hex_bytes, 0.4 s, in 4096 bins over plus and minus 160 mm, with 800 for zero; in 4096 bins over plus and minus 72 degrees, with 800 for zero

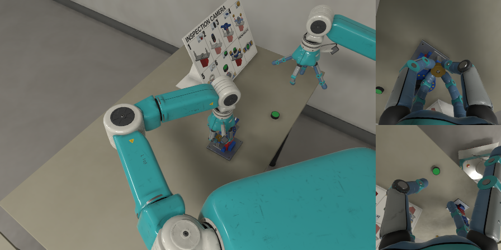R 379 677 751, 0 100 0, -64 0 -77, 50, tips 0 -32 123, 93 0 111, 0 32 123, -95 0 110. L 103 784 570, 0 100 0, -69 0 -72, 18, tips 0 16 123, 16 0 123, 0 -16 123, -15 0 123. Camera 897, 0 78 62, 100 0 0

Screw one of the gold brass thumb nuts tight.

8008008008008008009978008008008008008008008008008008008007F37F57F67FD7F6843F96800800800800800800800800800800800800
